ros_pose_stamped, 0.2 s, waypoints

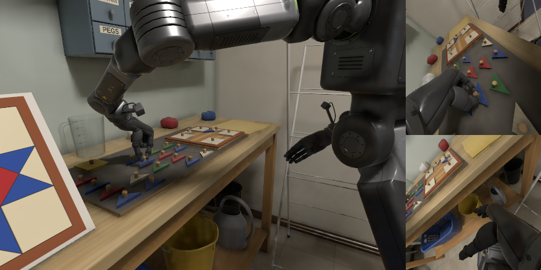R 255 -8 -9, -21 87 -45, 91 0 -42, 96, tips 15 -12 123, 21 106 124, 4 106 125, -13 107 122, -28 104 102. L 350 546 41, 0 0 -100, -56 83 0, 1, tips 15 -34 125, 16 -58 126, 7 -44 69, -10 -41 61, -21 -40 55. Base. Camera -390 665 305, 88 -39 -26, -41 -91 -1
right_pose: {position: {x: 0.2546, y: -0.0077, z: -0.0088}, orientation: {x: -0.675, y: -0.518, z: -0.215, w: 0.479}}
right_gripper: {position: 0.0960}
right_thumb: {thumb_x: 0.0149, thumb_y: -0.0120, thumb_z: 0.1231}
right_index: {index_x: 0.0211, index_y: 0.1057, index_z: 0.1242}
right_middle: {middle_x: 0.0039, middle_y: 0.1062, middle_z: 0.1253}
right_ring: {ring_x: -0.0126, ring_y: 0.1067, ring_z: 0.1216}
right_little: {little_x: -0.0282, little_y: 0.1044, little_z: 0.1022}
left_pose: {position: {x: 0.3505, y: 0.5456, z: 0.0414}, orientation: {x: -0.295, y: 0.955, z: 0.000, w: 0.001}}
left_gripper: {position: 0.0012}
left_thumb: {thumb_x: 0.0152, thumb_y: -0.0344, thumb_z: 0.1245}
left_index: {index_x: 0.0161, index_y: -0.0575, index_z: 0.1259}
left_middle: {middle_x: 0.0066, middle_y: -0.0437, middle_z: 0.0687}
left_ring: {ring_x: -0.0103, ring_y: -0.0409, ring_z: 0.0612}
left_little: {little_x: -0.0214, little_y: -0.0403, little_z: 0.0552}
base: {forward: 0.0000, left: 0.0000, turn_left: 0.000}

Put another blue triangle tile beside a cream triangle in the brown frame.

right_pose: {position: {x: 0.2550, y: -0.0084, z: -0.0089}, orientation: {x: -0.675, y: -0.518, z: -0.216, w: 0.480}}
left_pose: {position: {x: 0.3500, y: 0.5455, z: 0.0740}, orientation: {x: -0.295, y: 0.956, z: -0.002, w: 0.000}}
left_gripper: {position: 0.0000}
left_thumb: {thumb_x: 0.0154, thumb_y: -0.0393, thumb_z: 0.1234}
left_index: {index_x: 0.0168, index_y: -0.0528, index_z: 0.1246}
left_middle: {middle_x: 0.0066, middle_y: -0.0437, middle_z: 0.0690}
left_ring: {ring_x: -0.0100, ring_y: -0.0406, ring_z: 0.0613}
left_little: {little_x: -0.0209, little_y: -0.0402, little_z: 0.0550}
base: {forward: 0.0004, left: -0.0004, turn_left: 0.000}
